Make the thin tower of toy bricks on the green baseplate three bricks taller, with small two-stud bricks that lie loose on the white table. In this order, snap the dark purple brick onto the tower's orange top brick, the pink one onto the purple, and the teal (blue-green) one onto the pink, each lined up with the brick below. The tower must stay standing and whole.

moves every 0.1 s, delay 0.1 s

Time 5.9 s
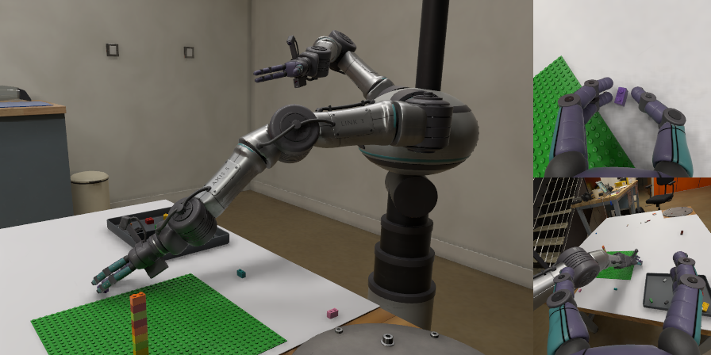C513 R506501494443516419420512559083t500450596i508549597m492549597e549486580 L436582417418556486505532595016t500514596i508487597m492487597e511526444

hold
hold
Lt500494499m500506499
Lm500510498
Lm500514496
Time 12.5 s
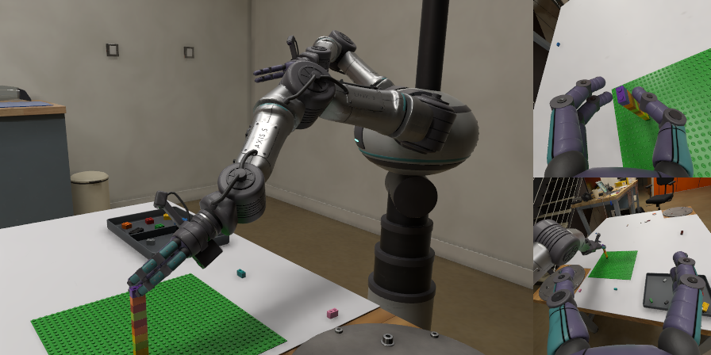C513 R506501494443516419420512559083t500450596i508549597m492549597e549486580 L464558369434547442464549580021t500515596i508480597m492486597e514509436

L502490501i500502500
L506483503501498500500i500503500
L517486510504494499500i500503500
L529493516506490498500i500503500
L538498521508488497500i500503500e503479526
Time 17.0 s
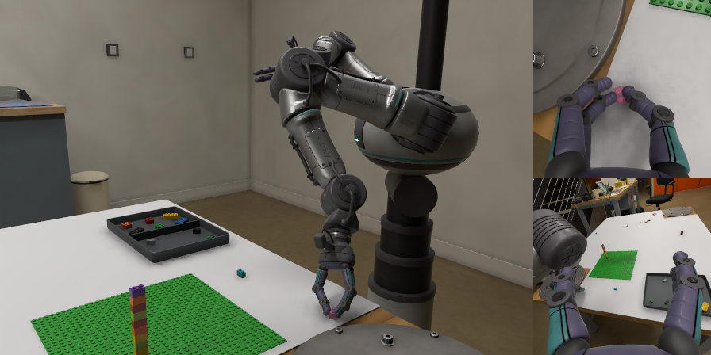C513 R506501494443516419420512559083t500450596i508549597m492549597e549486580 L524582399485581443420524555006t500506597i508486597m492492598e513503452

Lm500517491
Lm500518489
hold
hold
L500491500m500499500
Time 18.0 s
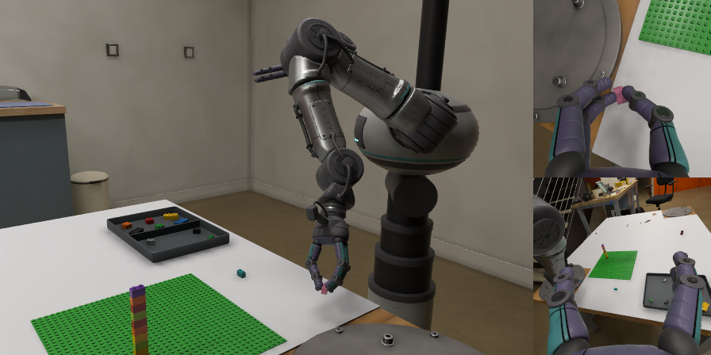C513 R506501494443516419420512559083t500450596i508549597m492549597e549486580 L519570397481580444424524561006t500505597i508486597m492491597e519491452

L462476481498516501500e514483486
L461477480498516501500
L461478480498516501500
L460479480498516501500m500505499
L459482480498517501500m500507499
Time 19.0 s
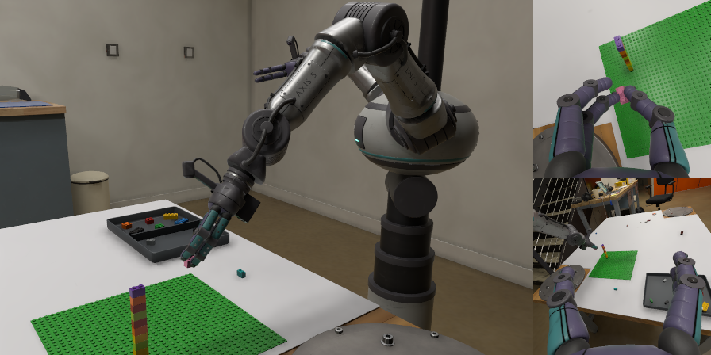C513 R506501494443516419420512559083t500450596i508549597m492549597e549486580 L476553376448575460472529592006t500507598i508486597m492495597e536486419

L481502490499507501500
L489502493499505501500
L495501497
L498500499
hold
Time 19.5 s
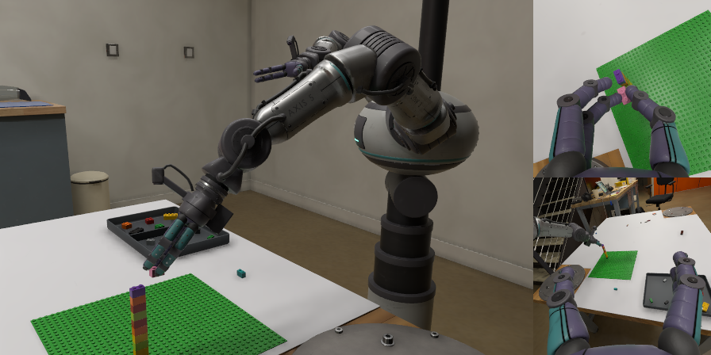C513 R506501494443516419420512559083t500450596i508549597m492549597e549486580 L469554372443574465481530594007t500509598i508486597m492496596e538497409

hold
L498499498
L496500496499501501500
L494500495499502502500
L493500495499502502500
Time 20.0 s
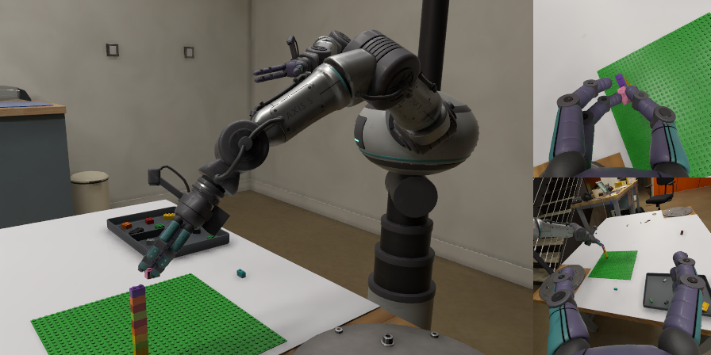C513 R506501494443516419420512559083t500450596i508549597m492549597e549486580 L467554370442574465481530594007t500509598i508486597m492496596e538498408

L494501494
L495501495499501501500
L496501497
L498502498500500501500
hold
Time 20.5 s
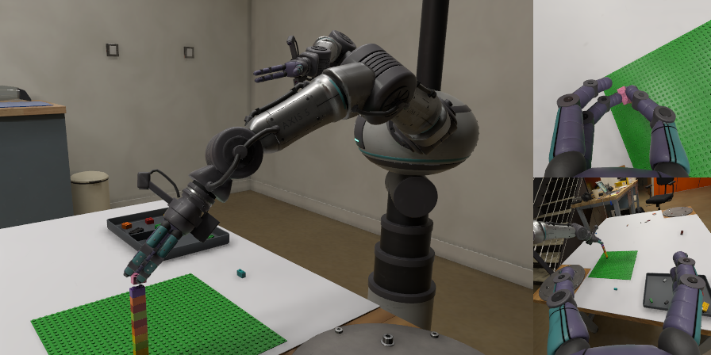C513 R506501494443516419420512559083t500450596i508549597m492549597e549486580 L464554368440572465483531594007t500509598i508486597m492496596e537503407

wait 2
L500500500
L500501500501501500500
L500501500
L500501500
hold
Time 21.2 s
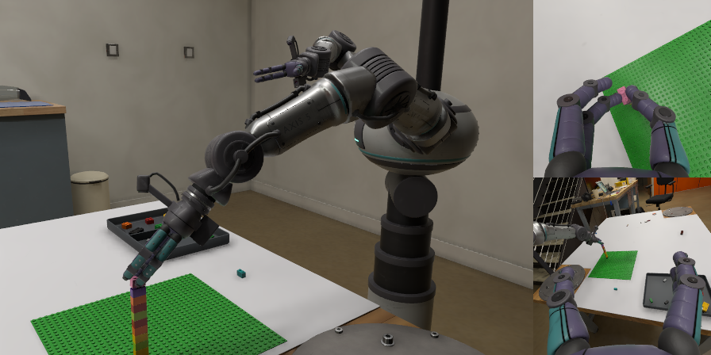C513 R506501494443516419420512559083t500450596i508549597m492549597e549486580 L464555368439572466483530594007t500509598i508486597m492496596e537504406

L499500500
hold
L500501499
hold
L500501500
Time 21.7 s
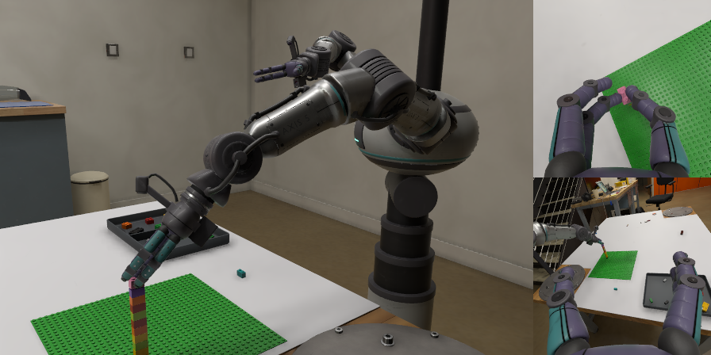C513 R506501494443516419420512559083t500450596i508549597m492549597e549486580 L464555368439572466483530594007t500509598i508486597m492496596e536505406

hold
L500501500
hold
hold
L500500500t500495498m500499500
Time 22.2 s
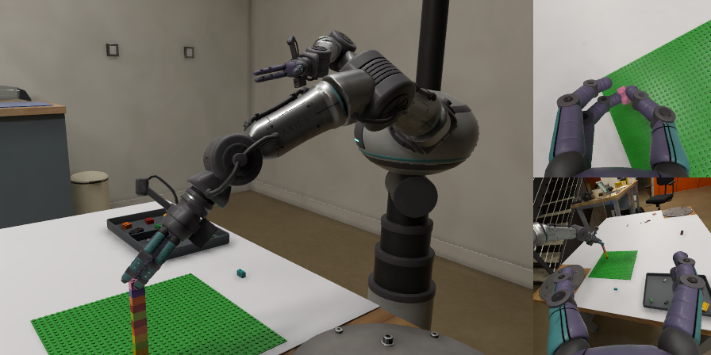C513 R506501494443516419420512559083t500450596i508549597m492549597e549486580 L464556368439572466483530594007t500509598i508486597m492496596e536505406

Lt500498499m500499500
Lt500501500
Li500499500
Lt500502500i500498500m500501499
Lt500502500
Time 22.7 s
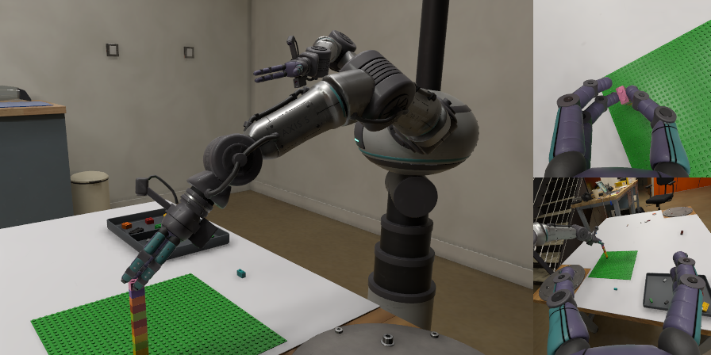C513 R506501494443516419420512559083t500450596i508549597m492549597e549486580 L464556368439572466483530594009t500509598i508486597m492494597e536505406

Lt500504500i500496500m500498500
Lt500508499i500494500m500492500
Lt500506498i500495500
Lt500502498i500498500
Li500501500
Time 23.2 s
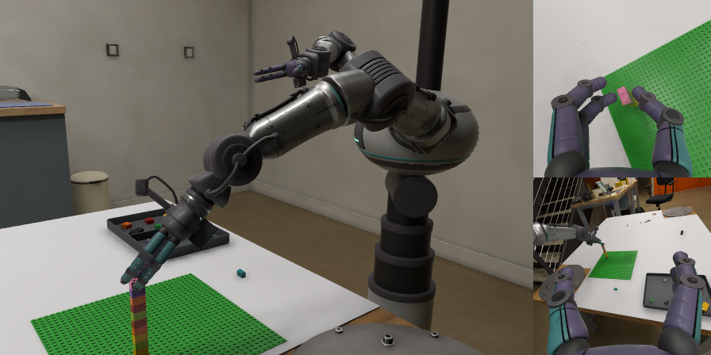C513 R506501494443516419420512559083t500450596i508549597m492549597e549486580 L464556368439572466483530594020t500516597i508480597m492489596e536505406

Lt500498500i500502500
Li500503500
Lt500499500i500503500
Li500503500
L500498501i500503500
L502490502i500503500
L504483506500502500500
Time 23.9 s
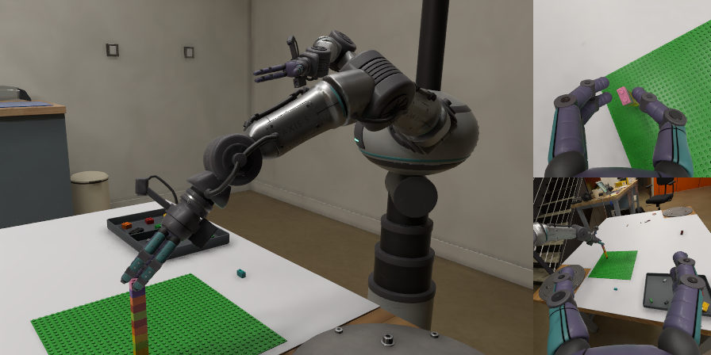C513 R506501494443516419420512559083t500450596i508549597m492549597e549486580 L464555368439572466483530594019t500515596i508484597m492486596e536505406

L510486518500506499500e516480498
L518493530500510498500e521474499
L524499538500513498500
L526502543501514498500
L527503545501515497500
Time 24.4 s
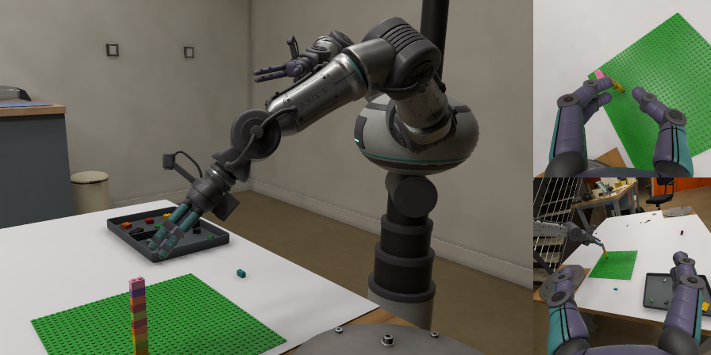C513 R506501494443516419420512559083t500450596i508549597m492549597e549486580 L471550380437573475497530595018t500515596i508486597m492486596e545493407

L528504545501515497500
L525511544501515497500
L520519543500516497500
L516525542500517496500e478493523
L513529542501517496500e474501520
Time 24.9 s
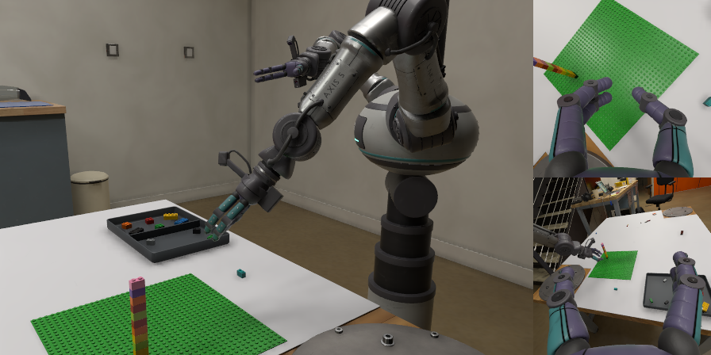C513 R506501494443516419420512559083t500450596i508549597m492549597e549486580 L484555404436576494525529592018t500515596i508486597m492486596e546480417

L512531541501517497500e472508518
L512530539501517497500e473512516
L510525534501515497500
L508520527501512498500
L506514518501508499500
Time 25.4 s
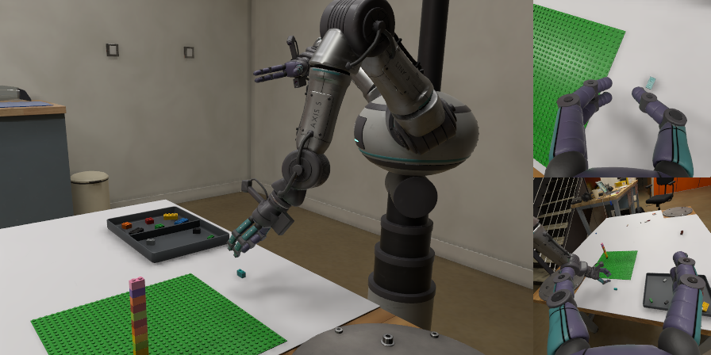C513 R505501494443516419420512559083t500450596i508549597m492549597e549486580 L491571425442580514554525580018t500515596i508486597m492486596e532484427

L504509512500505499500
L502505506
hold
hold
hold
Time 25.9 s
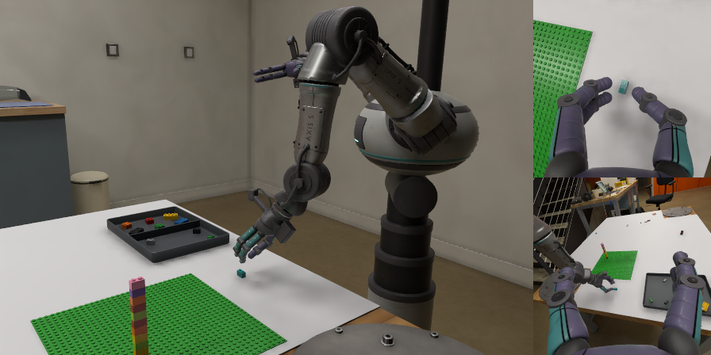C513 R506501494443516419420512559083t500450596i508549597m492549597e549486580 L493576431444581519561524576018t500515596i508486597m492486596e528487429

hold
L498502501
L497505501
L496508502
L496509502
L497509501
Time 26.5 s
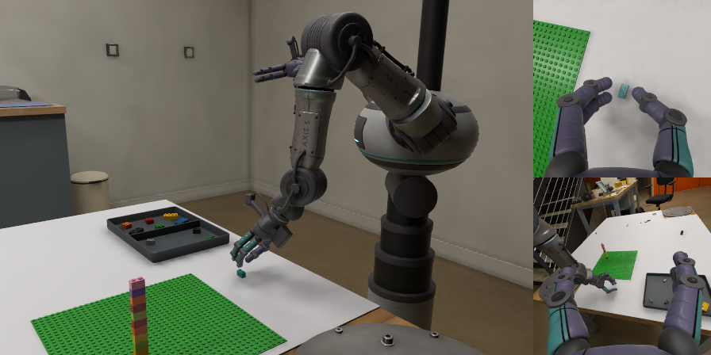C513 R506501494443516419420512559083t500450596i508549597m492549597e549486580 L491578432444581519561524576018t500515596i508486597m492486596e526489429

L498508501
L499506501
L499504500
hold
hold
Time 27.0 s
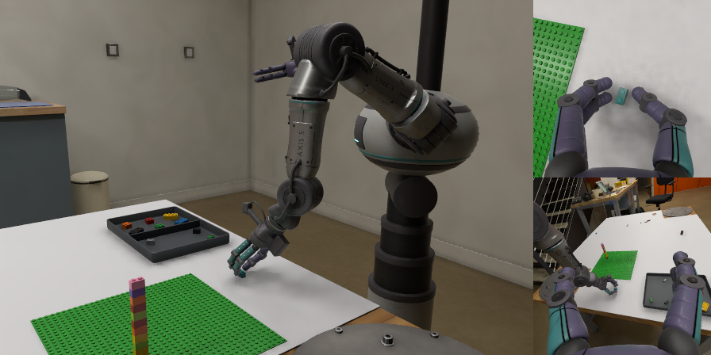C513 R506501494443516419420512559083t500450596i508549597m492549597e549486580 L490582432444581519561524576018t500515596i508486597m492486596e524492430

hold
L500501500
hold
L501501500
hold
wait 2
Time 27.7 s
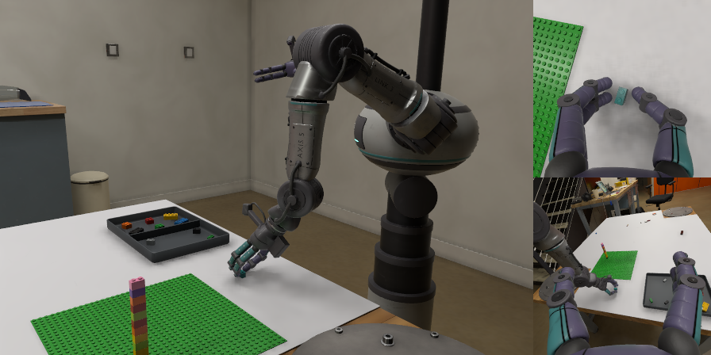C513 R506501494443516419420512559083t500450596i508549597m492549597e549486580 L490582432444581519561524576017t500514596i508486597m492486596e523493430

Lt500498500m500510500
Lt500488500
hold
hold
Lm500504498
Lm500508497
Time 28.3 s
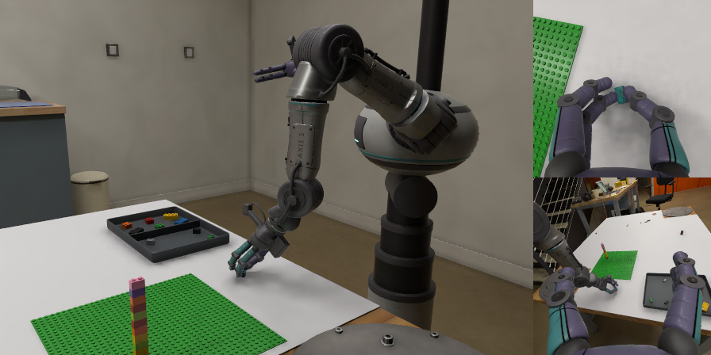C513 R506501494443516419420512559083t500450596i508549597m492549597e549486580 L490582432444581519561524576006t500506597i508486597m492492598e523493430

Lm500511494
Lm500514493
Lm500515491
Lm500516491
hold
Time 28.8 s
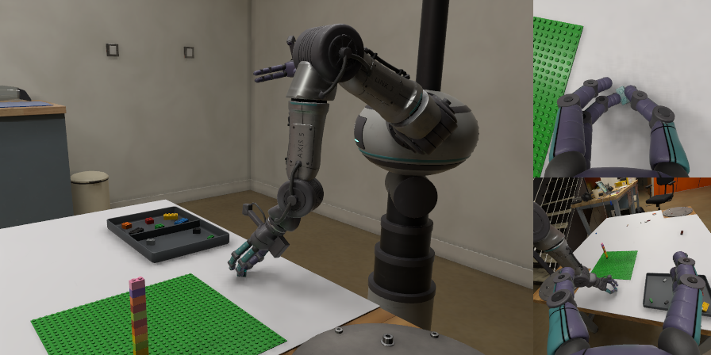C513 R506501494443516419420512559083t500450596i508549597m492549597e549486580 L490582432444581519561524576006t500508598i508486597m492495596e523493430

hold
L500490500
L499479498
L497471491500497501500
L494468483501493501500
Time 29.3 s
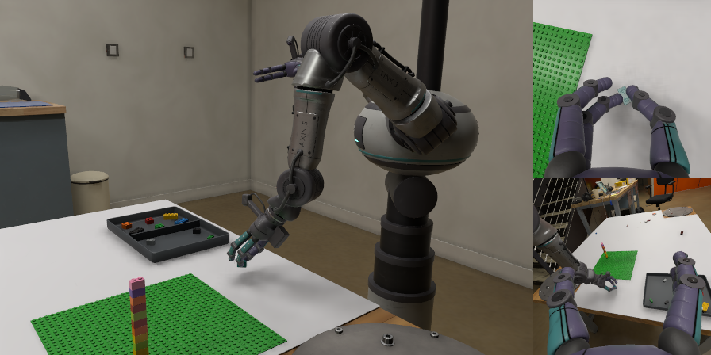C513 R506501494443516419420512559083t500450596i508549597m492549597e549486580 L490576431444581518560524576007t500509598i508486597m492497595e526489429

L490469472501489502500e528483483
L487471463500485502500
L485474459500483502500
L485475457500483502500
L485476456500483503500
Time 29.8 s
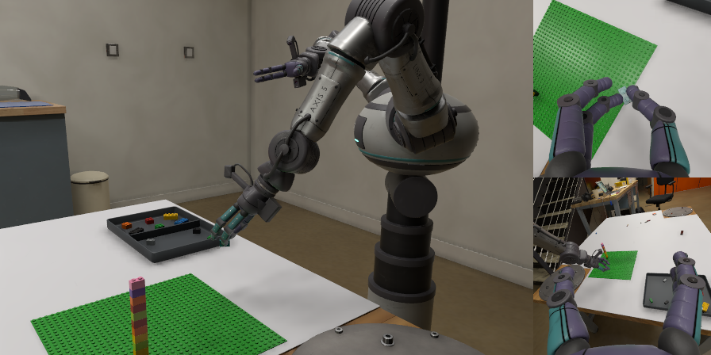C513 R506501494443516419420512559083t500450596i508549597m492549597e549486580 L483561413439579504539525589007t500510598i508486597m492497595e541482419

L485477456500483503500
L484479457501483502500
L484483456501483502500
L484490456500482502500
L484496457500483502500e486517496
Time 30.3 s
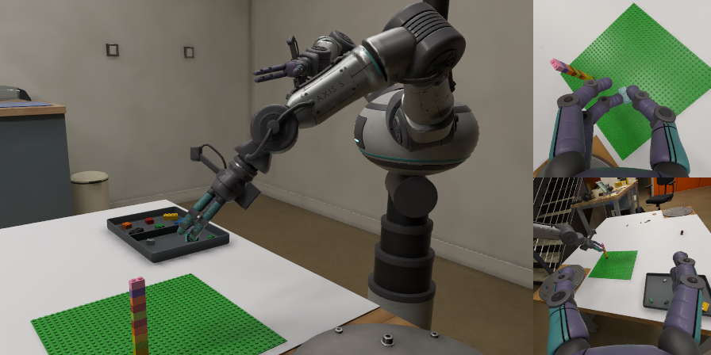C513 R506501494443516419420512559083t500450596i508549597m492549597e549486580 L475550389437576485507525597007t500510598i508486597m492497595e551490406

L486500463500485502500e487518496
L490503471500488502500
L493503480499492502500
L495502487500495501500
L497501493500497501500
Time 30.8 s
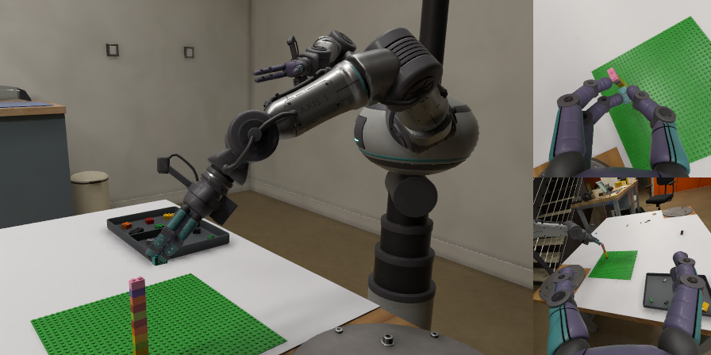C513 R506501494443516419420512559083t500450596i508549597m492549597e549486580 L469551373440574471485525596007t500510598i508486597m492497595e544498404

L499500498
hold
hold
L498500498
L496500496500501502500
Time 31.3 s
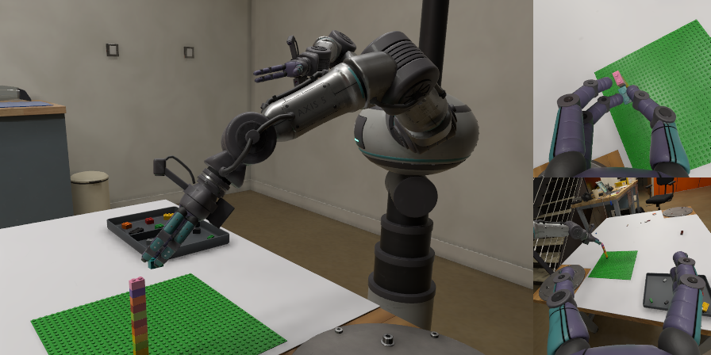C513 R506501494443516419420512559083t500450596i508549597m492549597e549486580 L469551371440574470483525595007t500510598i508486597m492497595e543499404

L494500495500501503500
L493501494500501503500
L494502494501501503500
L495501495501501503500
L497502496
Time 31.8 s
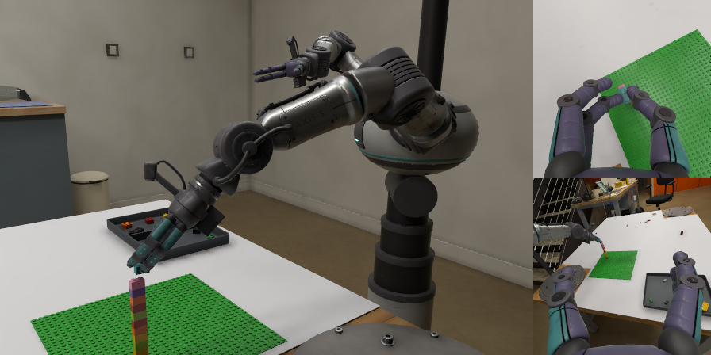C513 R506501494443516419420512559083t500450596i508549597m492549597e549486580 L465551368435571472483523596007t500510598i508486597m492497595e541504403

L498502498
hold
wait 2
L500501500
hold
L500501500
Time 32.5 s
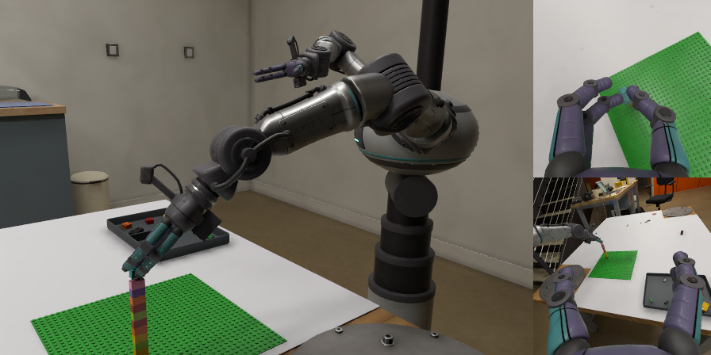C513 R506501494443516419420512559083t500450596i508549597m492549597e549486580 L464552368435570472483523596007t500510598i508486597m492497595e541507403

hold
L500501500
hold
hold
L500500499
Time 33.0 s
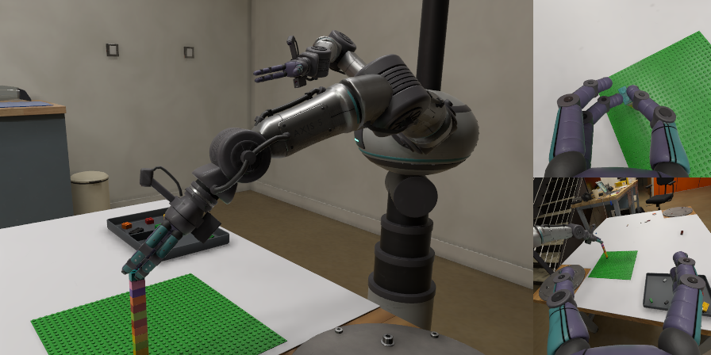C513 R506501494443516419420512559083t500450596i508549597m492549597e549486580 L464553368435570472483523596007t500510598i508486597m492497595e540507403

L499501499
hold
L500501500
hold
hold
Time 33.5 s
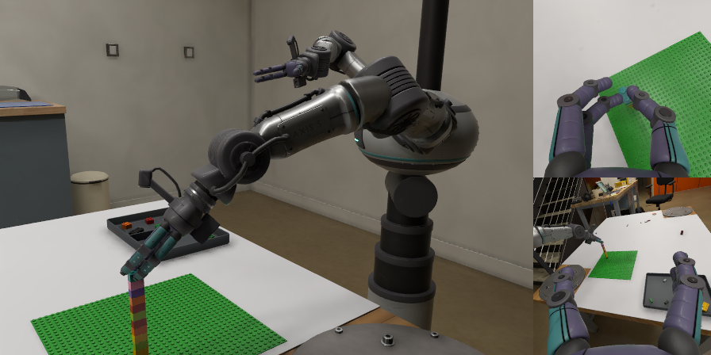C513 R506501494443516419420512559083t500450596i508549597m492549597e549486580 L464553367435570472483523596007t500510598i508486597m492497595e540507403

Lt500495498m500499501
Lt500498499
Lt500501500m500500499
Li500499500m500501499
Lt500502500i500498500m500501499
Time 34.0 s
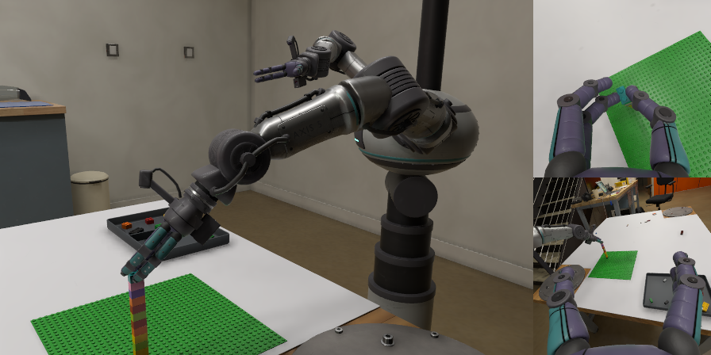C513 R506501494443516419420512559083t500450596i508549597m492549597e549486580 L464553367435570472483523596008t500509598i508486597m492495596e540507403

Lt500502500
Lt500504500i500496500m500497500
Lt500508499i500493500m500492500
L500499500t500505498i500497500m500493501
L500494501t500500498i500498500
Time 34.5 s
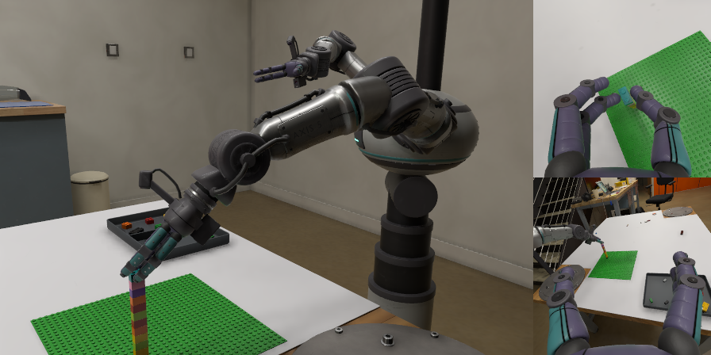C513 R506501494443516419420512559083t500450596i508549597m492549597e549486580 L464553367435570472483523596016t500514598i508482597m492493595e540507403

L501486501t500501499i500496500m500494501
L504480504t500504500i500493500m500492501
L509476508t500508500i500490500m500489501
L516475513t500510499i500488499m500488500
L523478518t500511500i500488500m500487500e527471501
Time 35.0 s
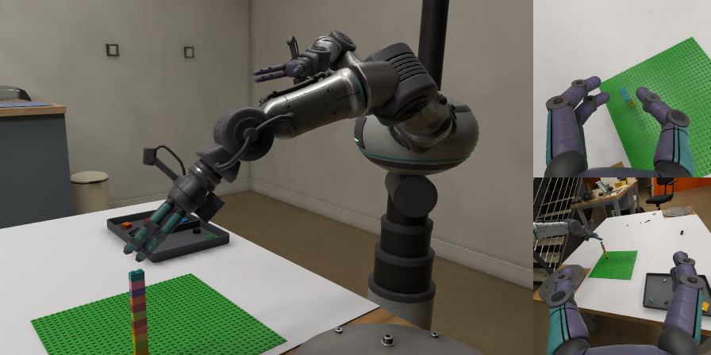C513 R505501494443516419420512559083t500450596i508549597m492549597e549486580 L466546369435570472483523596030t500520597i508475597m492482597e543502403

L523482518t500512500i500488500m500487500e524472505
L519486515t500512500i500488500m500487500e514469514
L514490511t500512500i500488500m500488500e504472518
L510493507t500512499i500490499m500488499e501480516
L506496504t500512500i500494500m500488500e500489509
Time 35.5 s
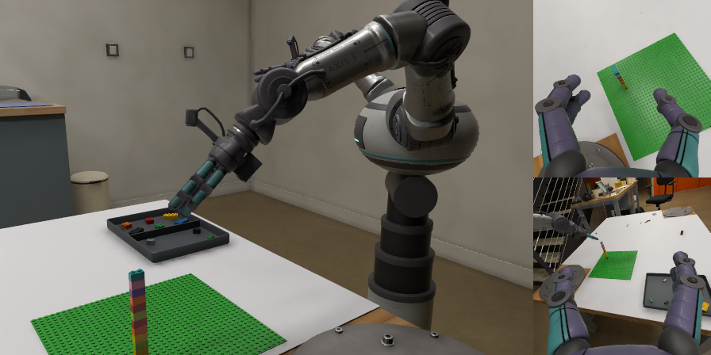C513 R506501494443516419420512559083t500450596i508549597m492549597e549486580 L476537377435570472483523596065t500536597i508457597m492464597e553486408

Lt500510500m500490500
hold
hold
hold
hold
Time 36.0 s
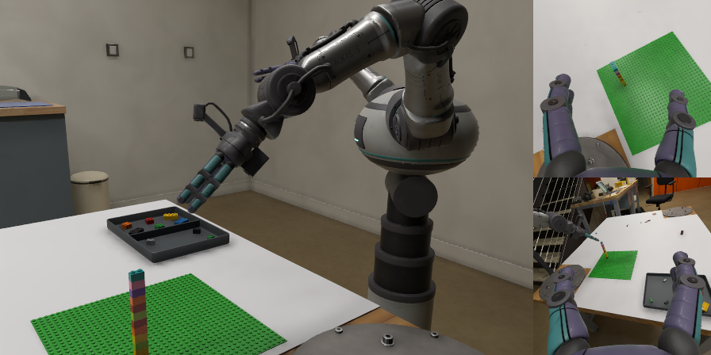C513 R506501494443516419420512559083t500450596i508549597m492549597e549486580 L478536378435570472483523596084t500550597i508451597m492451597e553483410

hold
hold
hold
hold
hold
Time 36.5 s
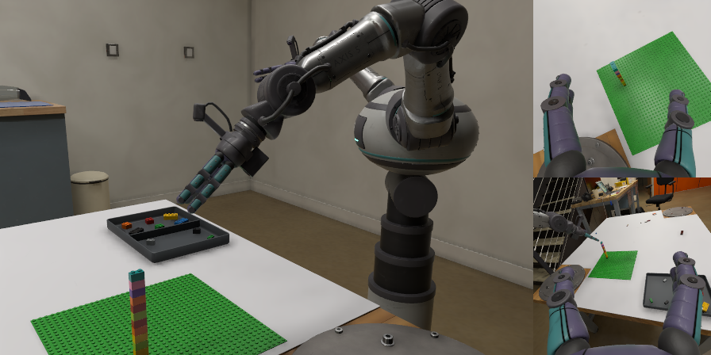C513 R506501494443516419420512559083t500450596i508549597m492549597e549486580 L478536378435570472483523596084t500550597i508451597m492451597e553483410

hold
hold
hold
hold
hold
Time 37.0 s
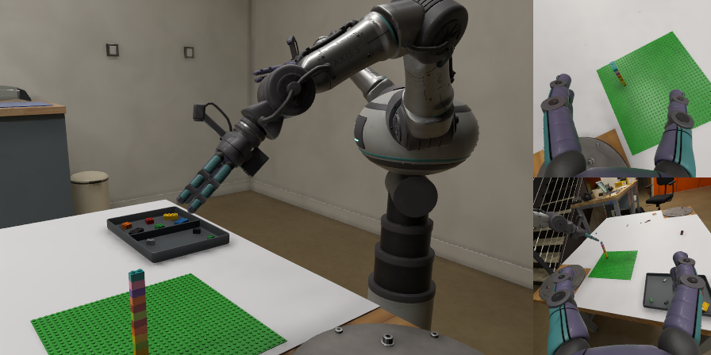C513 R506501494443516419420512559083t500450596i508549597m492549597e549486580 L478536378435570472483523596084t500550597i508451597m492451597e553483410

done
